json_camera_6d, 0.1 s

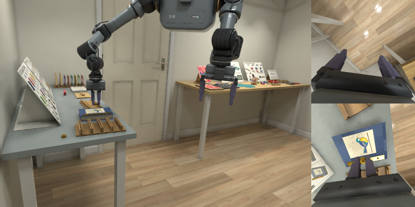R -324 -5 1109, -6 96 27, 94 -3 34, 18. L 218 -15 740, -6 96 27, 95 14 -28, 94. Base. Camera 397, 6 -96 -27
{"right": {"position": [-0.324, -0.005, 1.109], "rotation": [-0.335, -0.271, 0.902, 0.940, -0.032, 0.340], "gripper": 0.018}, "left": {"position": [0.218, -0.015, 0.740], "rotation": [0.308, -0.236, 0.922, 0.950, 0.137, -0.282], "gripper": 0.094}, "base": [0.000, 0.000, 0.000]}

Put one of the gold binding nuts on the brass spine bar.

{"right": {"position": [-0.290, -0.002, 1.104], "rotation": [-0.478, -0.262, 0.838, 0.876, -0.074, 0.477], "gripper": 0.000}, "left": {"position": [0.218, -0.015, 0.740], "rotation": [0.308, -0.236, 0.922, 0.950, 0.138, -0.282], "gripper": 0.094}, "base": [0.000, 0.000, 0.000]}
